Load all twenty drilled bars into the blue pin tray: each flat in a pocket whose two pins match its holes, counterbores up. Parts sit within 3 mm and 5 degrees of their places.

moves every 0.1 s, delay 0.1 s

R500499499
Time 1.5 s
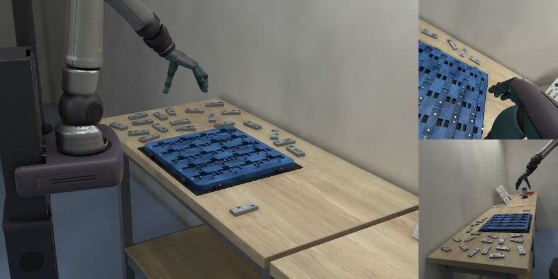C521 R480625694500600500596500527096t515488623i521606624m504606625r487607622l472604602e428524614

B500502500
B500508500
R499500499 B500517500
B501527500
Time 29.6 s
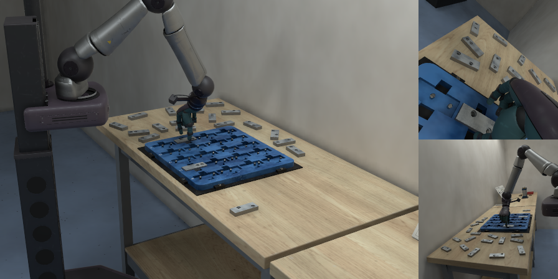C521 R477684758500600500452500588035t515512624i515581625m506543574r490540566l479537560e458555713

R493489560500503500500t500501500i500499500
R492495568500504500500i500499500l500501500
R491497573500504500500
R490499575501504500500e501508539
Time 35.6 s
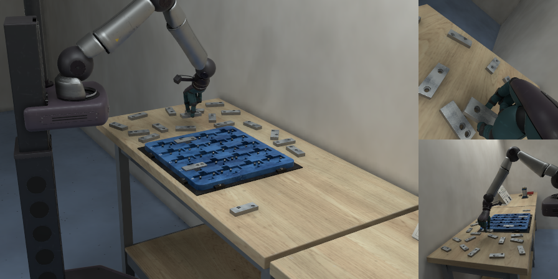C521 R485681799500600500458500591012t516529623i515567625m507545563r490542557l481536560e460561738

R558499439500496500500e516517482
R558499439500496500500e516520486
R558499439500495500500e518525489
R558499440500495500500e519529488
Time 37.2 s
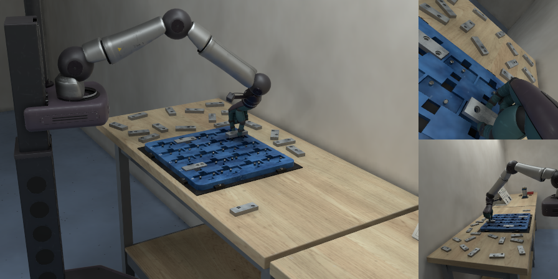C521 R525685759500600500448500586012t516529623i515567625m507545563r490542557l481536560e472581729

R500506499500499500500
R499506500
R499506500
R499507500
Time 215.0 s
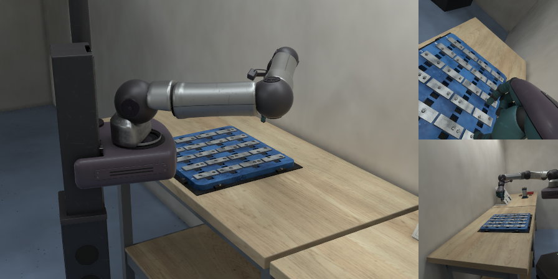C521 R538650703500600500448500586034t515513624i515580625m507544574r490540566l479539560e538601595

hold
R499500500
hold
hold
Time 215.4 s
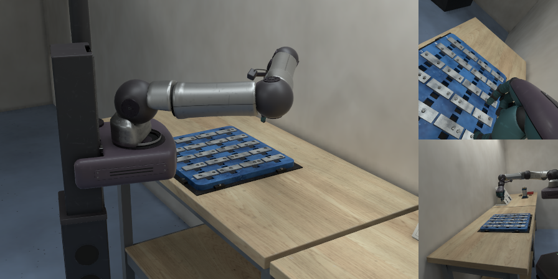C521 R538650703500600500448500586034t515513624i515580625m507544574r490540566l479539560e538601595

R499500500
hold
hold
hold
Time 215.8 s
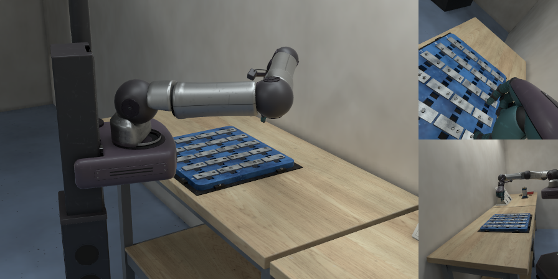C521 R538650703500600500448500586034t515513624i515580625m507544574r490540566l479539560e538601595

done
